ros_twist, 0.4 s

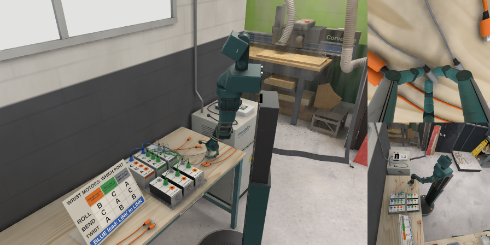R 228 -386 18, 16 -15 -97, -43 -90 7, 23, tips 0 -19 151, 18 10 150, -17 10 150. Base. Camera -25 1326 1252, 22 -85 -48, -97 -24 -2

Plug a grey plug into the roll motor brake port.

twist: {linear: {x: 0.002, y: -0.001, z: 0.029}, angular: {x: 0.00, y: 0.00, z: 0.00}}
gripper: {position: 0.024}
thumb: {thumb_x: 0.000, thumb_y: 0.000, thumb_z: 0.000}
index: {index_x: 0.000, index_y: 0.000, index_z: 0.003}
middle: {middle_x: 0.000, middle_y: 0.000, middle_z: 0.000}
cmd_vel: {linear: {x: 0.000, y: 0.000}, angular: {z: 0.000}}
